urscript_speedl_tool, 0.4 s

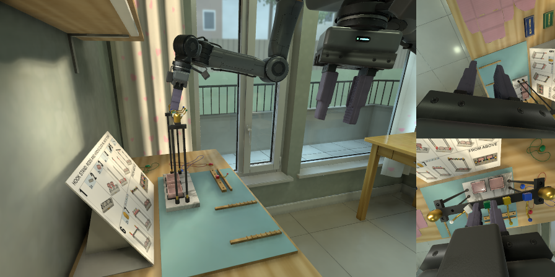R -125 112 768, -25 97 -5, -21 0 98, 19. L 206 68 339, -15 99 -6, -96 -13 25, 34. Base. Camera 472, -1 30 96, 100 2 0

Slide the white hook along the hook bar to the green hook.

speedl(in_tool([0.003, -0.029, -0.002, -0.21, 0.05, 0.77]), a=5) # right
rq_move(196) # right
speedl(in_tool([0.000, 0.000, 0.000, 0.00, 0.00, 0.00]), a=5) # left
rq_move(163) # left
set_base([0.000, 0.000, 0.000])
